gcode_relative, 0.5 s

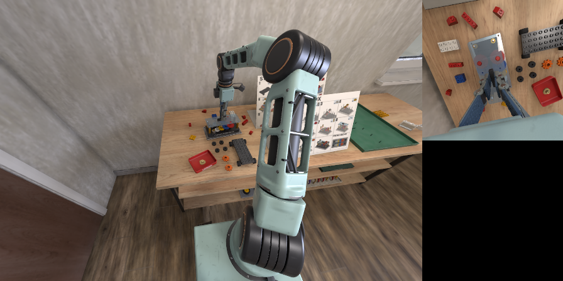R 607 -26 114, 0 0 -100, -99 -12 0, 11. Base. Head -8 48. Camera -2 124 604, 66 -9 -74, -14 -99 0

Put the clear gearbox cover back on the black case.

G91 G1 X0.3 Y0.8 Z-4.0 A0.0 B0.0 C0.0 S0.1
